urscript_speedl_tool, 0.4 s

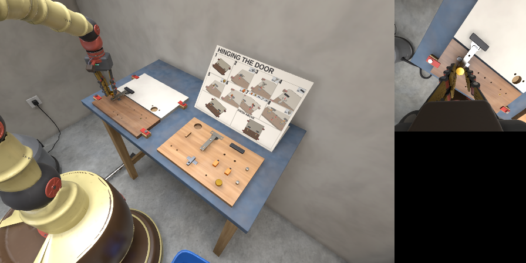R -399 581 752, 0 100 0, 100 0 1, 22. Base. Camera 642, 2 76 65, 100 -2 0

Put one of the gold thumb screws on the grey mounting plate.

speedl(in_tool([0.001, -0.001, 0.013, 0.00, 0.00, 0.00]), a=5)
rq_move(255)
set_base([0.000, 0.000, 0.000])
